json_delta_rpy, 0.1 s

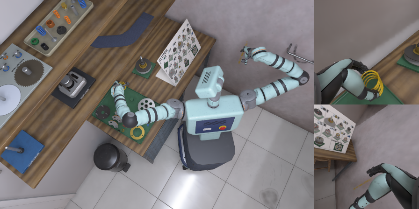R 395 -266 1095, 0 0 -100, 100 0 0, 81, tips 13 -10 103, 18 89 104, 3 89 105. L 380 595 933, 25 -27 -93, -73 -68 0, 49, tips 13 -8 105, 20 -70 106, 5 -70 105. Base. Camera -341 274 2351, 35 5 -93, -9 -99 -8

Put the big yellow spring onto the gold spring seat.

{"left": {"position": {"x": 15.8, "y": -13.8, "z": 9.9}, "rotation": {"roll": 0.0, "pitch": 0.0, "yaw": -0.9}, "grip": 0.43}}
